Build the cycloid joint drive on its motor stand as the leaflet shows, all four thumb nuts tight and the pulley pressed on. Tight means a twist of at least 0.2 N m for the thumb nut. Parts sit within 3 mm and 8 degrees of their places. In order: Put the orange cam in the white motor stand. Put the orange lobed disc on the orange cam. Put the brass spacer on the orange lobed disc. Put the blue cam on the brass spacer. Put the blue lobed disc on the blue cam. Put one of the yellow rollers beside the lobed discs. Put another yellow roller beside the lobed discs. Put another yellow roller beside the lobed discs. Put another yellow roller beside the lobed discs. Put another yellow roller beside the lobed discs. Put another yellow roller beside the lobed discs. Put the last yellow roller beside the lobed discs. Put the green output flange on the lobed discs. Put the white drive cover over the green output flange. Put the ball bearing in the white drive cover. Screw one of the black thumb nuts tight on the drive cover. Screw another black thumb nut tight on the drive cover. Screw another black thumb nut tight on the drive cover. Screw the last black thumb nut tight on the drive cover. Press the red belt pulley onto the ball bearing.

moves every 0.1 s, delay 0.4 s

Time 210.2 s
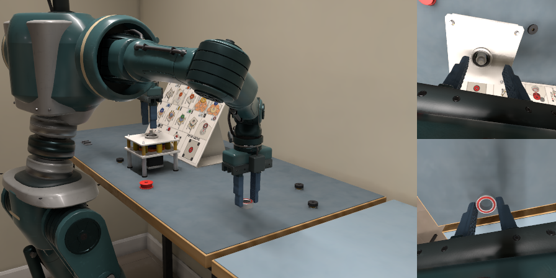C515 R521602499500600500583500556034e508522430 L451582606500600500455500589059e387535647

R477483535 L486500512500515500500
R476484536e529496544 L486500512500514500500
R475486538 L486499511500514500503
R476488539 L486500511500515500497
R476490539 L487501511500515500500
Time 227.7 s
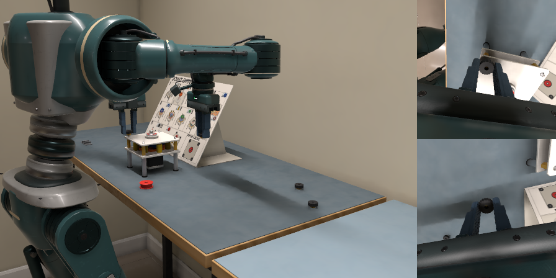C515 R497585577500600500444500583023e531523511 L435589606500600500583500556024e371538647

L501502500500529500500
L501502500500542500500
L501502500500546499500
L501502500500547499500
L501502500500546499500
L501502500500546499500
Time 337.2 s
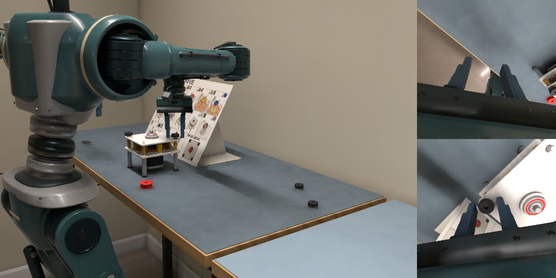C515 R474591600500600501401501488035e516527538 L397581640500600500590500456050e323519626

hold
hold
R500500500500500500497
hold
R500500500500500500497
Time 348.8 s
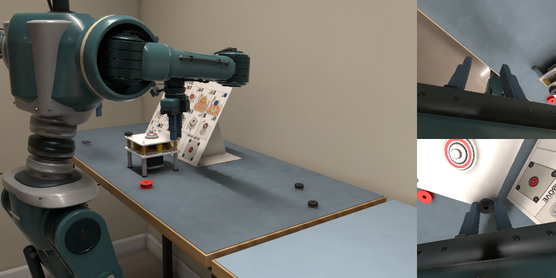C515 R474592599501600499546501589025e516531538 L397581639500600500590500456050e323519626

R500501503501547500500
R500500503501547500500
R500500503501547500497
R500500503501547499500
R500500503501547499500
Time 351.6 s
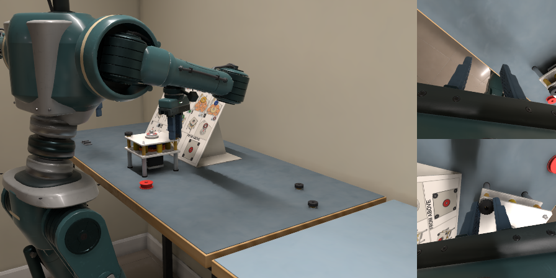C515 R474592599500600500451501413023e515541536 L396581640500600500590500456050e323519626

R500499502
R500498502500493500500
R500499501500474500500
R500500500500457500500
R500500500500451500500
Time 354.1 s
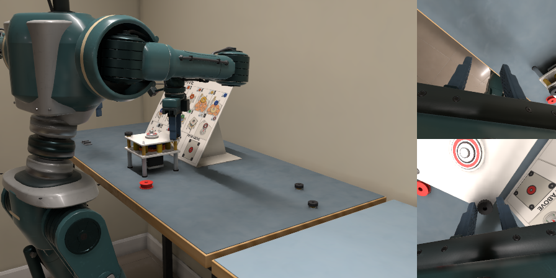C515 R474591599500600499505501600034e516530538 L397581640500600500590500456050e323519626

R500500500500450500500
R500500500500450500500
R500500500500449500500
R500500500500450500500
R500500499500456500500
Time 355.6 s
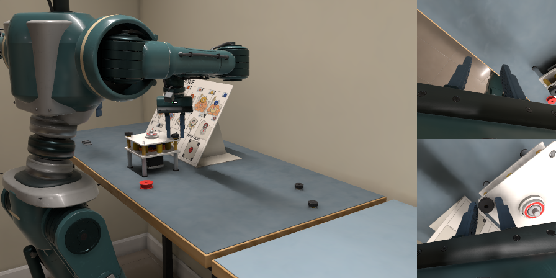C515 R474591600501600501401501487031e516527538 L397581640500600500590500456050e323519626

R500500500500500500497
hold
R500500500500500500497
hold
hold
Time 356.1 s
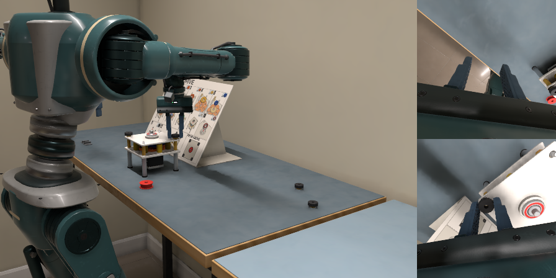C515 R474591600501600501401501487025e516527538 L397581640500600500590500456050e323519626

hold
R500500500500505500500
R500500500500518500500
R500500500500529500500
R500500500500534500500
R499501500500535500500
R499501500500535500500
R499501500500535500500
R499501500500535500500
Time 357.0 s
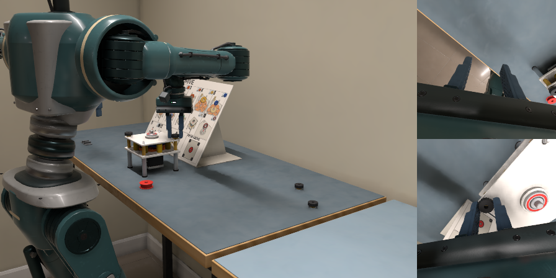C515 R474591600501600500402501518024e516528538 L397581640500600500590500456050e323519626

R498500500500535500500
R498500501500535501500
R498500501501535501500
R498500501501535500500
R498501501500535500500
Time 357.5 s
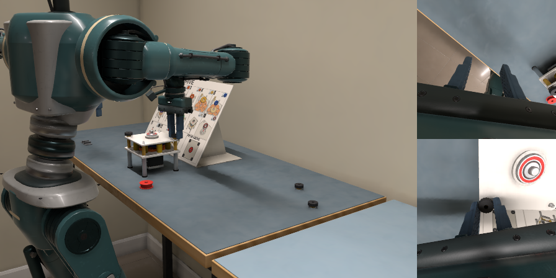C515 R474591599501600500434501575025e516529538 L397581640500600500590500456050e323519626

R497501502500535501500
R497500502501535501500
R498500502501535500500
R499500502501535500497
R499500502501535501500
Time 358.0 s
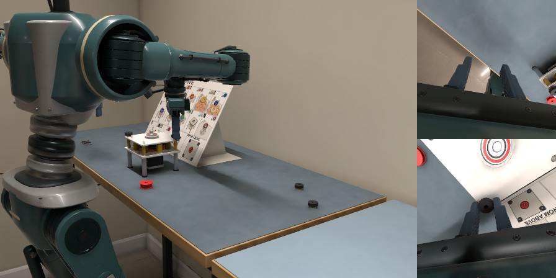C515 R474591599501600499495501600025e516530538 L397581640500600500590500456050e323519626

R499500503501535501500
R499500503501535500500
R499500503501535500500
R499500503501535500500
R499500503501533500500
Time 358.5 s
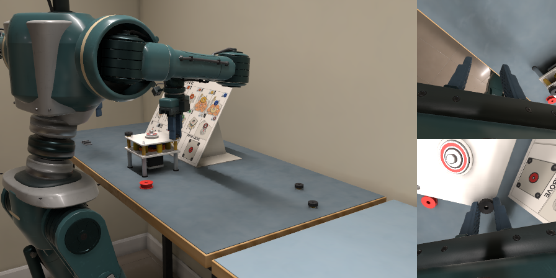C515 R474591599500600499558501582024e516532538 L397581640500600500590500456050e323519626

R500500501500500500500
hold
hold
hold
hold
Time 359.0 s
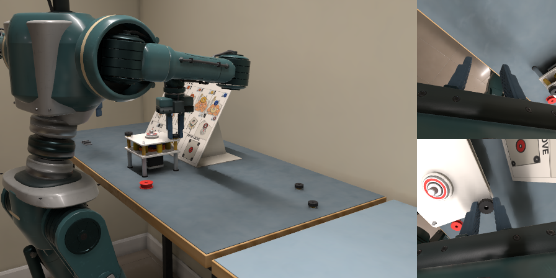C515 R473591599500600499593500536024e516533538 L397581640500600500590500456050e323519626

R500500501500499500490
R500500501500500500490
R500500501500500500490
R500500501500501500500
R500500501501503500500
R500500501500504500500
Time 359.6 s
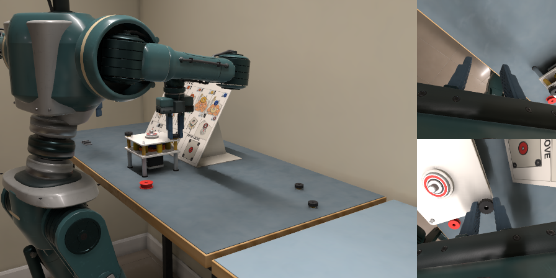C515 R473591599500600498589501547023e516533538 L396581640500600500590500456050e323519626

R500500500500504500500
R500500501501505500500
R500500501500505500500
R500500501500505500500
R500500501500505500500
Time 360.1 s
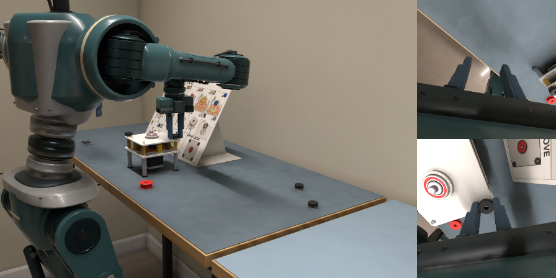C515 R473591599500600498591501542023e516533538 L397581640500600500590500456050e323519626

R500500501500505500500
R500500501500505500500
R500500500500505500500
R500500500500505500500
R500500500500505500500
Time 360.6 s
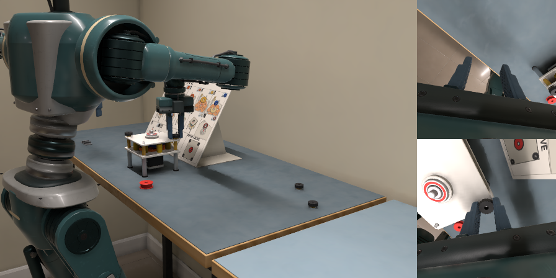C515 R473591599500600498594501534023e516533538 L397581640500600500590500456050e323519626

R500500500500505499500
R500500500500505499500
R500500500500505500500
R500500500500504499500
R500500500500503499500
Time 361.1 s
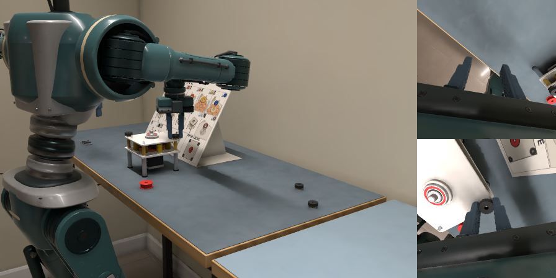C515 R473591599500600498596501526023e516533538 L397581640500600500590500456050e323519626

hold
R500500500500502499500
R500500500500503499500
hold
R500500500500502499500
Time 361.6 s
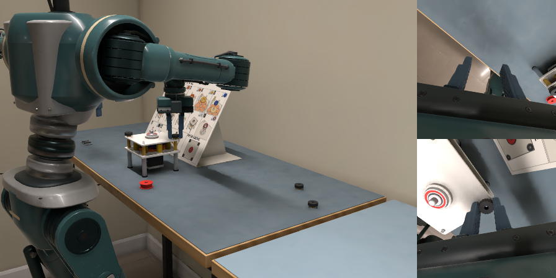C515 R473591599500600498598501520023e516533537 L397581640500600500590500456050e323519626

R500500500500502499500
R500500500500502499500
R500500500500502499500
R500501500500503499500
hold
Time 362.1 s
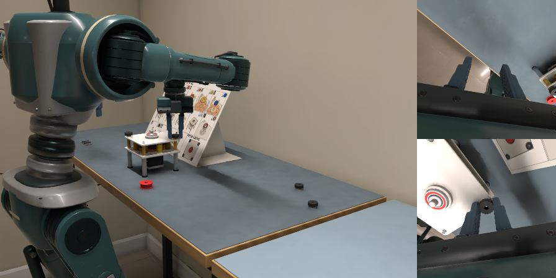C515 R473591599500600499598501517023e516533537 L397581640500600500590500456050e323519626

R500501501500502499500
R500501500500502499500
R500500500500502499500
R500500500500503499500
hold
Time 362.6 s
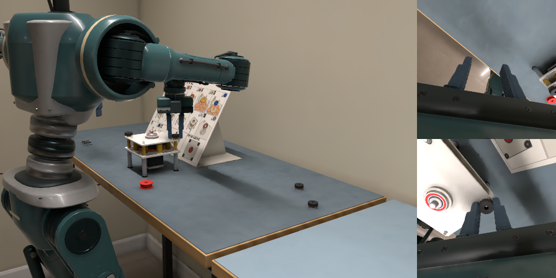C515 R473591599500600499599501515023e516533537 L397581640500600500590500456050e323519626

R500500500500502500500
R500500500500502500500
R500500500500503499500
hold
R500500500500502500500
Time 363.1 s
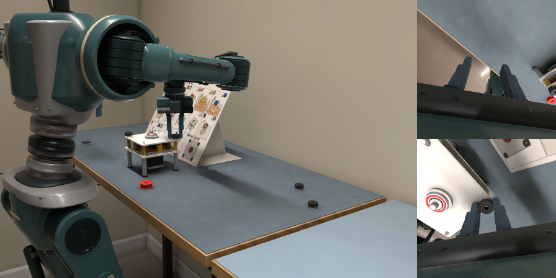C515 R473591599500600499599500512023e516534537 L397581640500600500590500456050e323519626

R500500500500502500500
R500500500500503500500
R500500500500504500500
R500500500500504500500
R500500500500505499500
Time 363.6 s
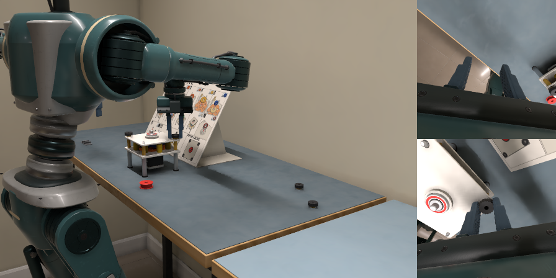C515 R473591599500600499600500509023e516534537 L397581640500600500590500456050e323519626

R500500500500506499500
hold
hold
R500500500500502500519
hold
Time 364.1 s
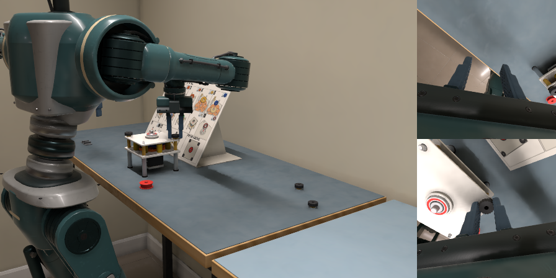C515 R473591599500600499600500503023e516534537 L397581640500600500590500456050e323519626

hold
hold
hold
hold
R500493501
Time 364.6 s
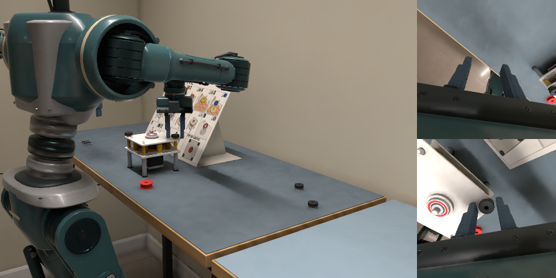C515 R473591599500600499600500500041e516534537 L396581640500600500590500456050e323519626

R501485500501499500500
R505482497501495500500
R511484492500491500500
R521489485500488500500
R530495479500485500500
R533498479500483500500
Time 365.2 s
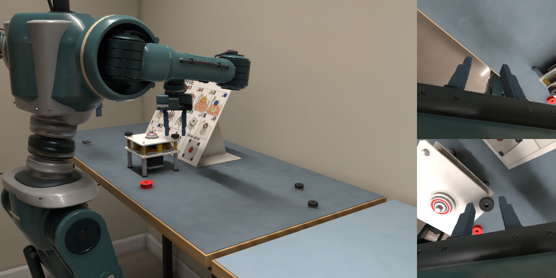C515 R474587599500600500600500501042e517531536 L396581640500600500590500456050e323519626

R531499482500483500500
R530501484500484500500
R531502484500484500500
R532503484499484500500
R532504484499484500500
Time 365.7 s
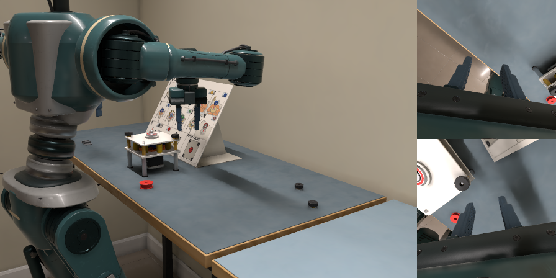C515 R488583590500600500596500528042e526529523 L397581640500600500590500456050e323519626

R533505485500483499500
R534505485500483499500
R533506486500484500500
R533507486500484500500
R533506486500483500500
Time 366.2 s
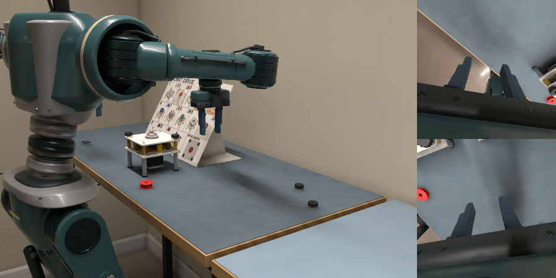C515 R505585581500600500583500556042e531529509 L396581640501600500590500456050e323519626

R531505486500483500500
R530507487500484500500
R530508487500484500500
R531509487500483500500
R531510487500483499500
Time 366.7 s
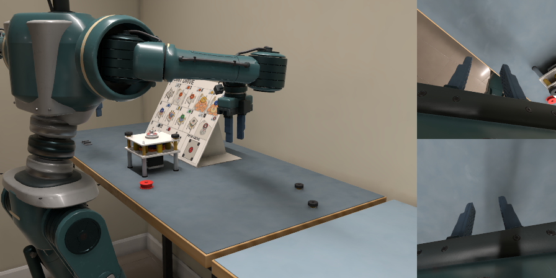C515 R523588573500600500561500579042e534529498 L397581640501600500590500456050e323519626

R530513487500484499500
R530515488500484500500
R531516489500483500500
R532515489500483499500
R533517488500485499500
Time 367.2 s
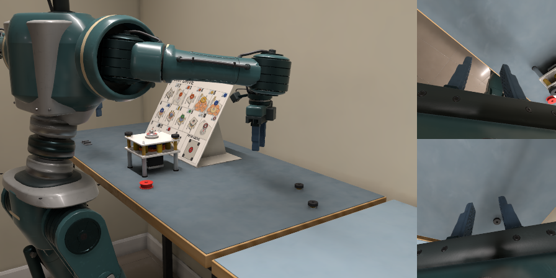C515 R540593566500600500534500594042e534530491 L396581640500600500590500456050e323519626

R534521488500486500500
R530525490500488500500
R522527493500491500500
R511524497500495499500
R502517499
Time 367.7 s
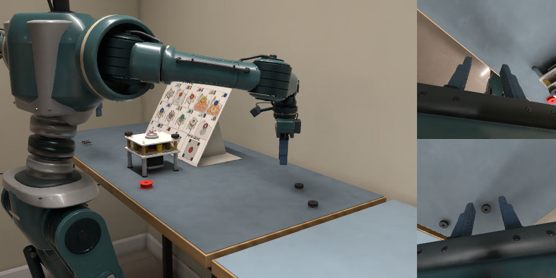C515 R558602560500600500504500600042e534534490 L396581640501600500590500456050e323519626

R499508500
R500503500500500500500
hold
hold
R500503500500500500503
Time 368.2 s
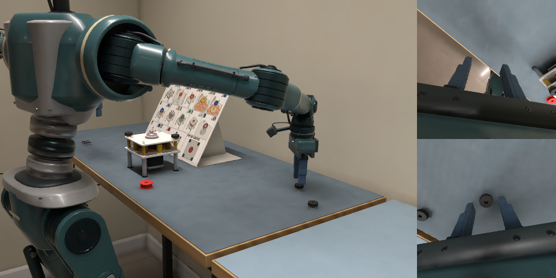C515 R566614557500600500493500600042e533538493 L397581640500600500590500456050e323519626

R500507500500500500494
R501509500
R501507500
R500504500
hold
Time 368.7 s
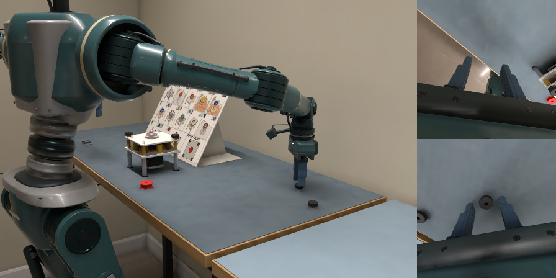C515 R566615557500600500493500600045e532539494 L396581640500600500590500456050e323519626

hold
R500500500500500500497
R500500500500500500507
R500500500500500500479
hold
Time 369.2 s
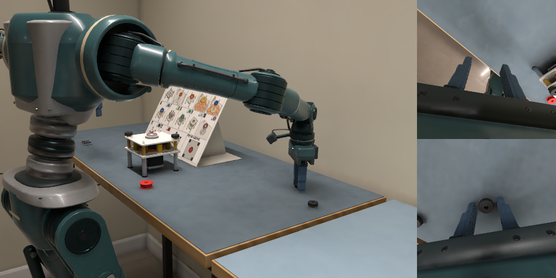C515 R566618557500600500493500600036e532540494 L397581640500600500590500456050e323519626

hold
hold
hold
hold
R500493500
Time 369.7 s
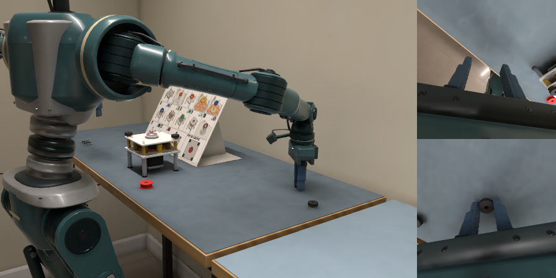C515 R566618557500600500493500600024e532540494 L397581640500600500590500456050e323519626

R499485500500499500500
R495475502500495500500
R489468504500491500500
R479465508500488500500
R470467511500487500500e503483495
R465473512500486500500
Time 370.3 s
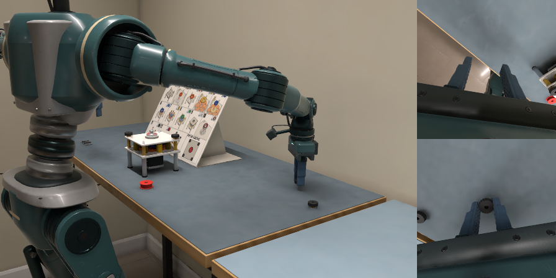C515 R565611557500600500490500599024e533537492 L397581640500600500590500456050e323519626

R465479511499486501500
R464483513499486501500
R464486514500486501500
R463487514500486500500
R461487515500486500500
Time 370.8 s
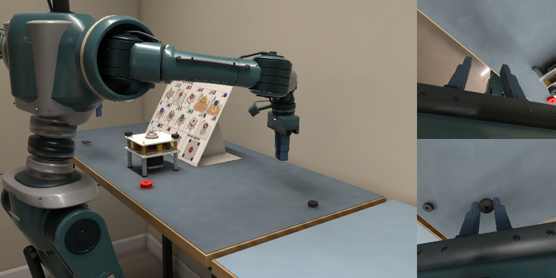C515 R550595563501600500465500594024e534530490 L396581640500600500590500456050e323519626

R460487517500486500500
R459488518500485501500
R459491518500485501500
R459494519500486500500
R460495519500486500500
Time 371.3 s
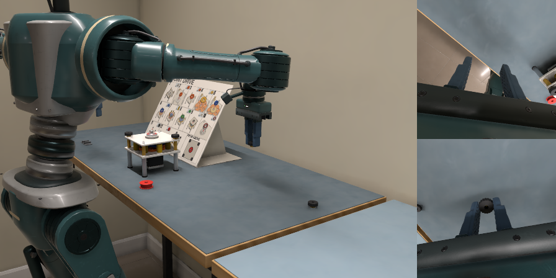C515 R529588571501600500441500581024e534528496 L397581640500600500590500456050e323519626

R461495520500485500500
R462496521500485500500
R462497522500484501500e489496532
R462498524500484501500
R463499524500484500500
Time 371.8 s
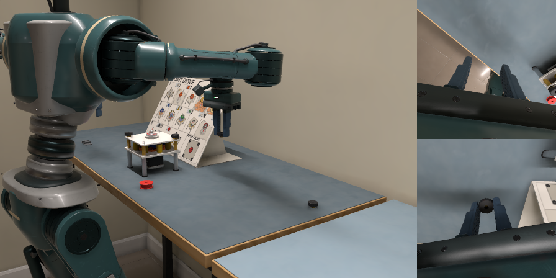C515 R506584581501600500421500561024e531527511 L397581640500600500590500456050e323519626

R463499525501483500500
R464499525501483500500
R466499525500484500500
R469500525500484500500
R472501526501484500500
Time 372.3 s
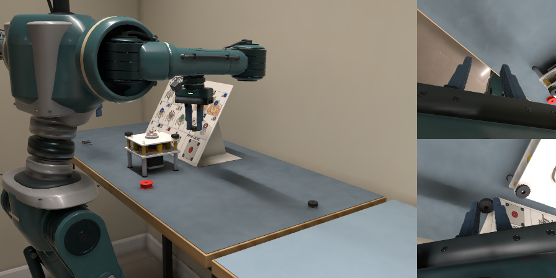C515 R485583594500600500406500534024e523526529 L397581640500600500590500456050e323520626

R474501527501484500500
R476502528500483500500
R477503529500484500500
R479506530501486500500
R481509529501488500500
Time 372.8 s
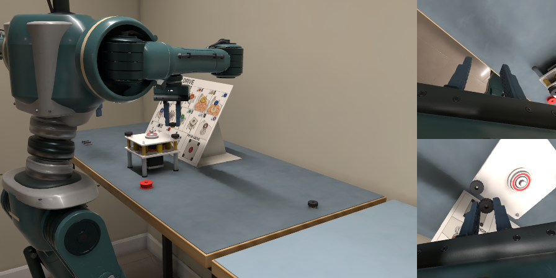C515 R469583609500600500400500503024e509526546 L397581640500600500590500456050e323520626

R489510518501493500500
R497508506
R501505500
hold
hold
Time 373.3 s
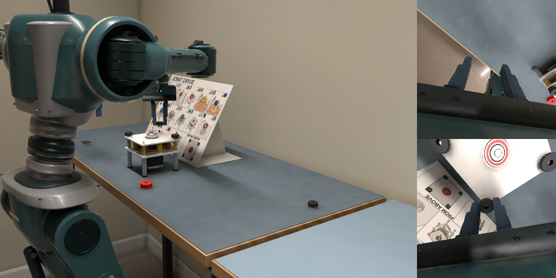C515 R458587623500600500402500479024e493528557 L396581640500600500590500456050e323520626

hold
hold
hold
R500500499
R500501499
R500502500
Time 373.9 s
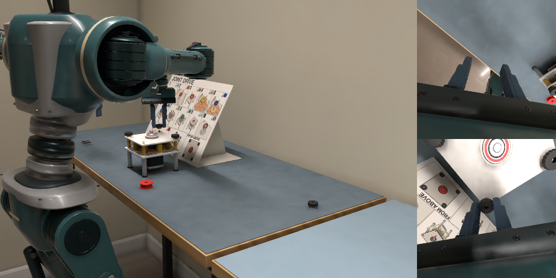C515 R458588623500600501402500480024e494528557 L397581640500600500590500456050e323520626

R500503500
R499503500
R500503500
R500503500
R500503500
hold
R500502500
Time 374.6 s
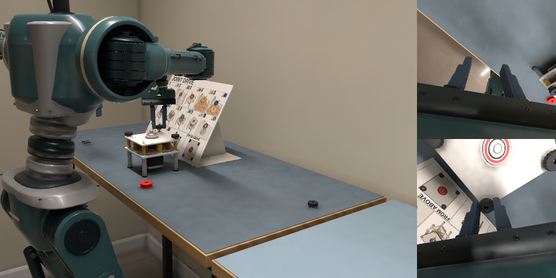C515 R458589623500600501402500480024e494529556 L396581640500600500590500456050e323520626

R500503500
R500500500
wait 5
R500501500
hold
R500502500500514500500
R500503500500533500500
R500503500500543500500
R500502500500546500500
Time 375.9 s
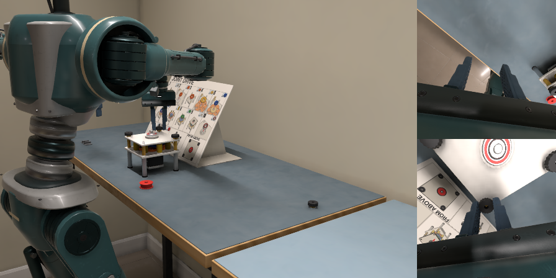C515 R458590623500600501402500480023e494529556 L396581640500600500590500456050e323520626

R500502500500546500500
R500502500500546500500
R499502500500547500500
R499502500500546500500
R499502500500546500500
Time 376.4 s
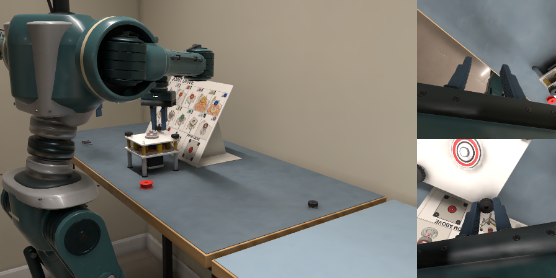C515 R458590623500600501410500544024e494530556 L397581640500600500590500456050e323520626

R499502500500547500500
R499502501500547500500
R499502501500546501500
R499502501500546501500
R499502501500546500500
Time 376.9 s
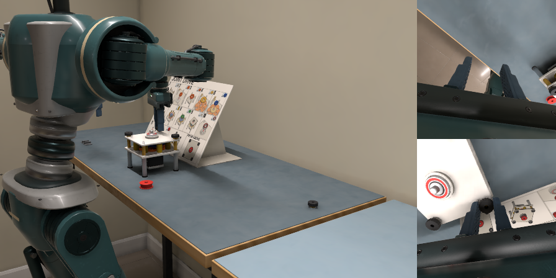C515 R458590622501600500476500597023e494530556 L397581640500600500590500456050e323520626

R499502501500546500500
R499502501500547500500
R499502501500547501500
R499502501500546501500
R499502502500546500500
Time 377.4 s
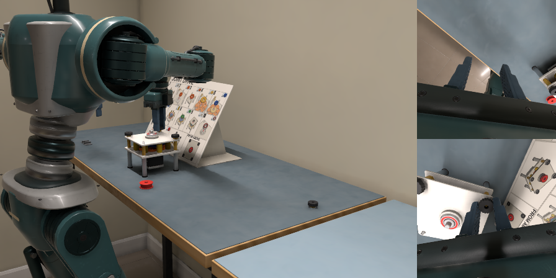C515 R458590622500600500559500581023e494531556 L397581640500600500590500456050e323520626

R499502502500547500500
R500502502500547501500
R500502501500546501500
R500502501500547500500
R500502501500547500500
